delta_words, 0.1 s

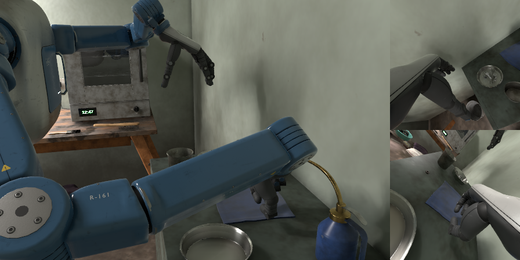R 160 435 725, 16 97 17, -19 -14 97, 6, tips 24 47 155, 25 86 157, 9 62 105, -14 57 94, -30 56 84. L -31 185 1167, 0 100 0, -98 0 -19, 136, tips 21 15 175, 30 -149 177, 6 -149 178, -18 -150 173, -40 -147 146. Camera 471, -1 30 95, 100 2 0

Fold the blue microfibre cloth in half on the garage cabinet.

R right 0 close 1t500500500i500499500m499500499r500500500l500500500 L right 0 tipaway 0
